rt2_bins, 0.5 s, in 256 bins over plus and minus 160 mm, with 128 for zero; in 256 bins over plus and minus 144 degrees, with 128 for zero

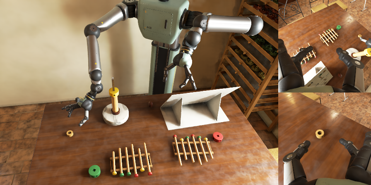R 805 -230 67, 79 -21 -58, -21 -97 7, 82, tips 0 -50 145, 23 102 129, 0 49 146, -23 103 129. L 593 278 403, 74 -7 -67, -9 -100 0, 66, tips 0 43 145, 23 -103 129, 0 -41 147, -23 -102 129. Base. Camera 1356 449 1036, -66 -31 -68, -44 90 2

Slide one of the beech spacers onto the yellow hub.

0 128 127 128 128 128 128 89 128 128 128 128 128 128 128 128 128 128 128 128 128 127 128 128 128 128 122 128 128 128 128 128 128 128 128 128 128 128 128 150 75 132
